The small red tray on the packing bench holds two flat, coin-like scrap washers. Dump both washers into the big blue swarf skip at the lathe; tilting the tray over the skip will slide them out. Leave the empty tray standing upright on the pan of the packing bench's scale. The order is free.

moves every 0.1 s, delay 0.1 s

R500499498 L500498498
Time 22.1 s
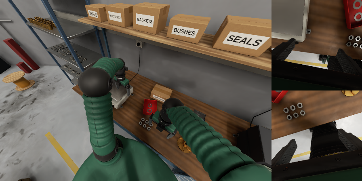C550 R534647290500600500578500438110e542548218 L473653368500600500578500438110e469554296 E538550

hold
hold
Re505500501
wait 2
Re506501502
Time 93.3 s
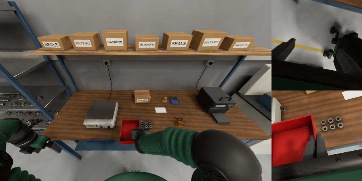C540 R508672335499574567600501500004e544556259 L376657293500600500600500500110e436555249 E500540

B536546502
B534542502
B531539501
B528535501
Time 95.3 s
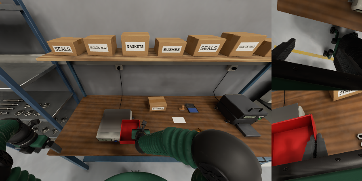C540 R507672335499574567600501500004e541556261 L375657293500600500600500500110e433555251 E500540

hold
R493500508
R483502517
R475504525
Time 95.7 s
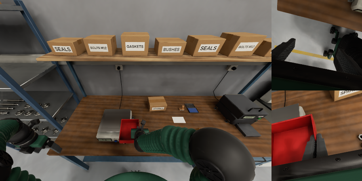C540 R505673338499574567600501500004e540556263 L375657293500600500600500500110e433555252 E500540

R471505529
R468505532
R466505534
R465504535501500501500
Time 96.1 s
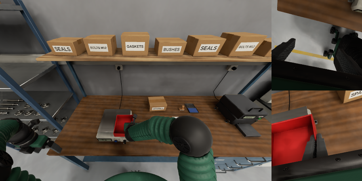C540 R492676350500574567600500500004e535563275 L375657293500600500600500500110e433555251 E500540

R465505535
R466506535
R467509534500499501500
R469515531
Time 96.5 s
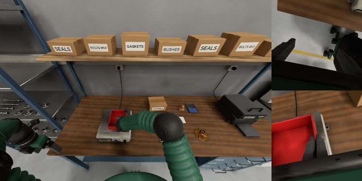C540 R478680366501575567600500499004e527575286 L376657293500600500600500500110e433555251 E500540

R474521526
R482524517
R490524509
R496520503
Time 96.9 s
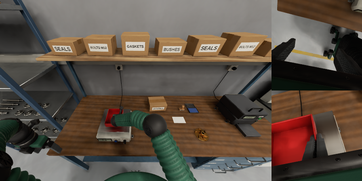C540 R468690375501575566600500500004e520589294 L376657292500600500600500500110e434554250 E500540

R499515500501500501500
R500508499
R501501499
hold
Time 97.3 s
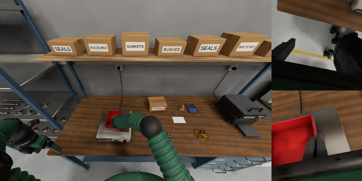C540 R467696377500574567600500500004e517595296 L376657293500600500600500500110e434554251 E500540

hold
R501499499501500500540
R501499499501500500540
R501499499500500500540
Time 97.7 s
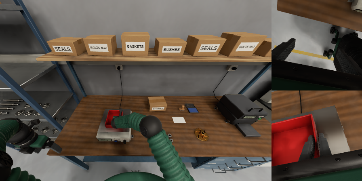C540 R467696376500574567600500500021e516595296 L376657293500600500600500500110e434554251 E500540

R501499499500500500540
R502498499500500500540
R502498499500500500540
R501498499500500501539
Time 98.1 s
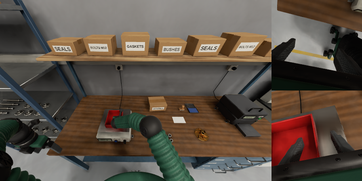C540 R467696376501574567600500500079e516595296 L376657293500600500600500500110e434555251 E500540

hold
hold
hold
R501496498
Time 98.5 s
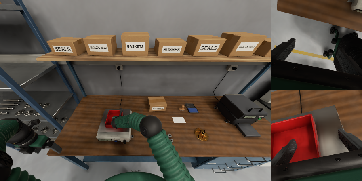C540 R467696376500574567600500500110e517595296 L376657293500600500600500500110e433555251 E500540

R501486492
R501474484e507481492
R501464477
R501457473
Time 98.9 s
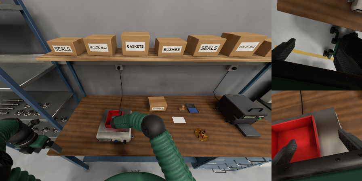C540 R467689372500574567600501500110e518590294 L376657292500600500600500500110e434554251 E500540

R502452471
R501452471
R501456473
R501461475
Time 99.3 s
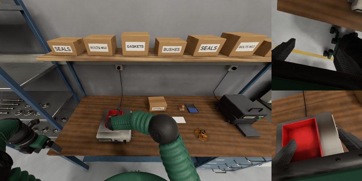C540 R467670361499574567600501500110e523575285 L376657293500600500600500500110e433555251 E500540

R501467480
R501474485
R501485491
R501494496
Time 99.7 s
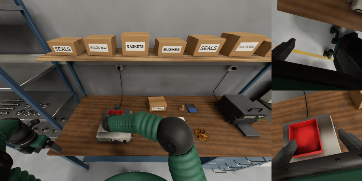C540 R467658354500574567600501500110e527567277 L376657293500600500600500500110e433555251 E500540

hold
R501499499
hold
hold
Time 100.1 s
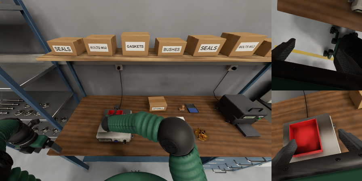C540 R467658353500574567600500500110e527567276 L376657293500600500600500500110e433555251 E500540

hold
hold
hold
hold
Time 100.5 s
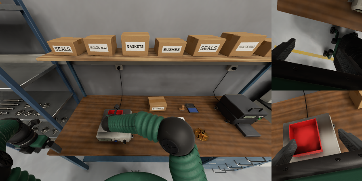C540 R467658353500574567600500500110e527567276 L376657293500600500600500500110e433555251 E500540

hold
hold
hold
hold
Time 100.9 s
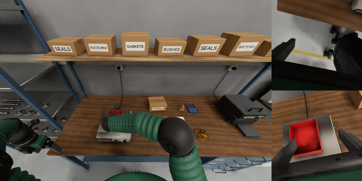C540 R467658353500574567600500500110e527567276 L376657293500600500600500500110e433555251 E500540

done
